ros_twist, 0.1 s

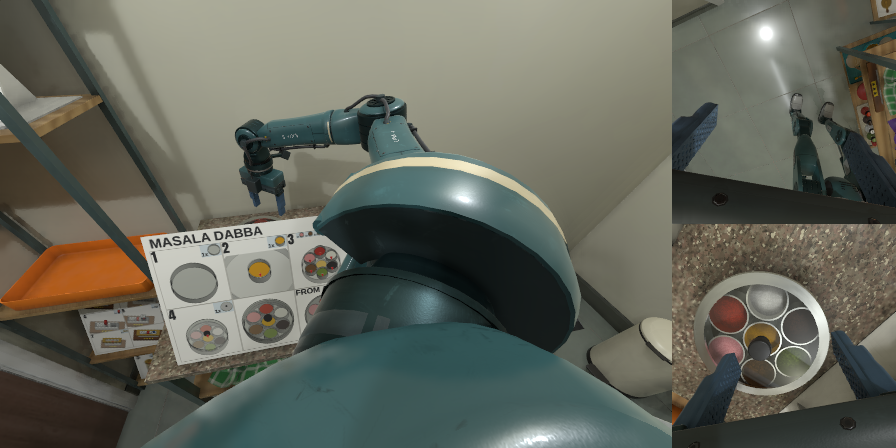R 462 -491 1006, 2 0 -100, -100 3 -2, 80. L 439 330 1263, 0 0 -100, 0 -100 0, 110. Base. Head -66 43. Camera 63 -76 1440, 30 -67 -68, -91 -41 0

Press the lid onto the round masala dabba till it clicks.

right_twist: {linear: {x: -0.127, y: -0.090, z: 0.030}, angular: {x: 0.00, y: 0.00, z: 0.00}}
right_gripper: {position: 0.080}
left_twist: {linear: {x: 0.000, y: 0.000, z: 0.000}, angular: {x: 0.00, y: 0.00, z: 0.00}}
left_gripper: {position: 0.110}
cmd_vel: {linear: {x: 0.000, y: 0.000}, angular: {z: 0.00}}
head: {pan: 0.00, tilt: 0.00}
